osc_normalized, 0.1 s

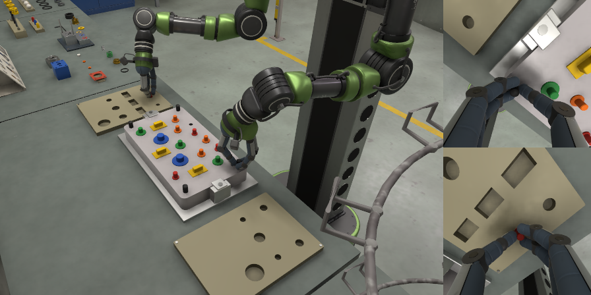R 449 -367 21, 0 0 -100, -63 -77 0, 1, tips 0 -8 145, 12 9 146, -12 10 146. L 428 133 54, 0 0 -100, 65 -76 0, 0, tips 0 11 144, 12 -5 145, -12 -9 146. Base. Camera 849 680 668, -43 -64 -64, -83 56 0

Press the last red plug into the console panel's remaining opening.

[0.000, 0.000, 0.000, 0.000, 0.000, 0.000, 1.00, 0.000, 0.000, 0.000, 0.000, 0.000, 0.000, 0.000, 0.000, 0.000, 0.000, 0.002, 0.020, 0.000, 0.000, 0.000, 0.89, 0.000, 0.007, 0.001, 0.000, -0.013, 0.000, 0.000, -0.008, 0.000, 0.000, 0.000, 0.000]
